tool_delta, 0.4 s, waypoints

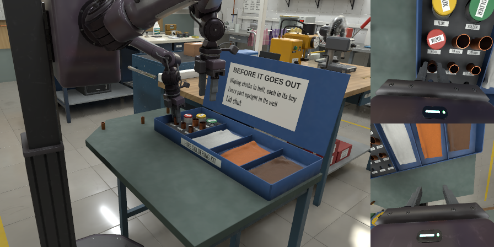R 81 280 952, -1 100 0, 49 0 -87, 53. L -25 515 1329, 14 98 11, 60 0 -80, 23. Base. Camera 562, 1 37 93, 100 -3 0

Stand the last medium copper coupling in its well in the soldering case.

R500500500 L499499507500500500497 B500500500
